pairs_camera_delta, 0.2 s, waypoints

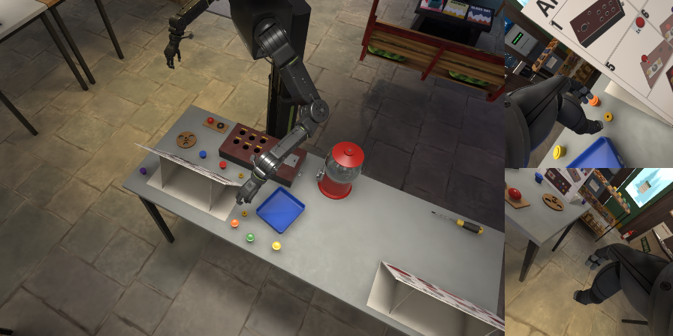R -409 -559 1703, 0 54 84, -47 75 -47, 50, tips 13 8 104, 20 71 106, 5 71 105, -8 34 56, -18 33 50. L -27 121 1307, -2 53 85, 76 -54 36, 42, tips 13 -12 104, 20 -67 106, 5 -66 105, -8 -33 55, -18 -33 50. Base. Camera 2090, 0 -54 -84

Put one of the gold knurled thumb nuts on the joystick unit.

R: position x=+0 y=+0 z=+0 rotation rx=-0.1 ry=+0.0 rz=+0.0 grip=+1 thumb thumb_x=+0 thumb_y=-1 thumb_z=+1 index index_x=+0 index_y=+0 index_z=+0 middle middle_x=+0 middle_y=+0 middle_z=+0 ring ring_x=+0 ring_y=+0 ring_z=+0 little little_x=+0 little_y=+0 little_z=+0 | L: position x=-4 y=+42 z=+28 rotation rx=-1.0 ry=-2.7 rz=-4.5 grip=+1 thumb thumb_x=+0 thumb_y=+0 thumb_z=+0 index index_x=+0 index_y=+1 index_z=+0 middle middle_x=+0 middle_y=+0 middle_z=+0 ring ring_x=+0 ring_y=+0 ring_z=+0 little little_x=+0 little_y=+0 little_z=+0 | base forward=+0 left=-1 turn_left=-0.1
